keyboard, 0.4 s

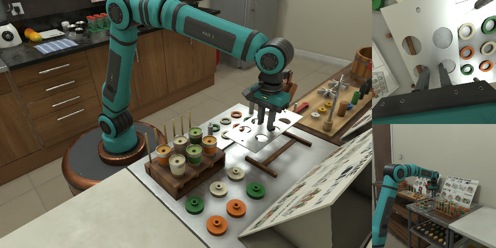R 228 487 693, 0 100 0, -66 0 75, 23. Camera 570, -3 56 83, 100 5 0

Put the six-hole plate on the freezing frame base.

> a59 r18 w69 q1 x23
